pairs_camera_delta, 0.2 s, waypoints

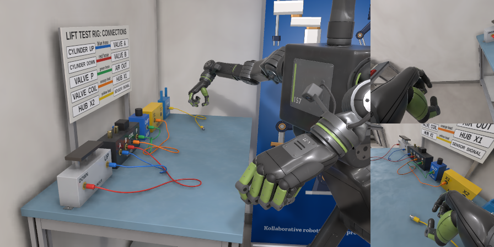R 72 -75 1622, 16 98 -12, -93 11 -35, 8, tips 18 31 106, 18 63 107, 6 43 73, -10 40 65, -21 39 59. L 126 133 550, -19 89 42, 94 4 33, 12, tips 17 -28 106, 17 -66 108, 7 -44 74, -10 -40 66, -21 -39 60. Base. Camera 487, 0 -96 -29

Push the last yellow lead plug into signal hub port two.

R: position x=+0 y=+62 z=-4 rotation rx=+0.7 ry=+0.2 rz=-0.1 grip=+2 thumb thumb_x=+0 thumb_y=-2 thumb_z=+1 index index_x=+0 index_y=+1 index_z=+1 middle middle_x=+0 middle_y=+0 middle_z=+0 ring ring_x=+0 ring_y=+0 ring_z=+1 little little_x=+0 little_y=+0 little_z=+1 | L: position x=+0 y=+0 z=+0 rotation rx=+0.1 ry=+0.0 rz=+0.1 grip=+1 thumb thumb_x=+0 thumb_y=+1 thumb_z=+0 index index_x=+0 index_y=+0 index_z=+0 middle middle_x=+0 middle_y=+0 middle_z=-1 ring ring_x=+0 ring_y=+0 ring_z=+0 little little_x=+1 little_y=+0 little_z=+0 | base forward=+0 left=+0 turn_left=+0.0
